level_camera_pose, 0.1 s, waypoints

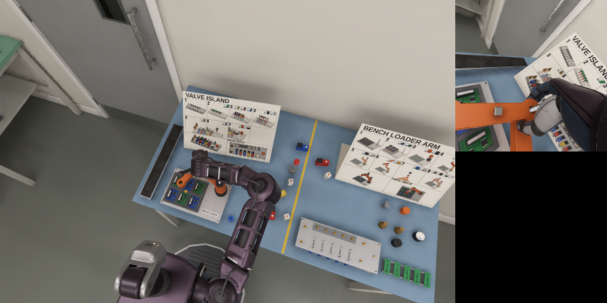R -159 1116 444, 1 100 -6, -19 6 98, 39, tips 13 13 104, 19 64 105, 5 64 105, -8 36 47, -18 35 43. Base. Camera 2076, -3 91 41, 100 3 0
R460779361501600494481506598039t500500500i500500500m500500500r500500500l500500500 B500500500

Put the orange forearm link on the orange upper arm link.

R460779361501600494480506598055t500490500i500511500m500511500r500499503l501499501
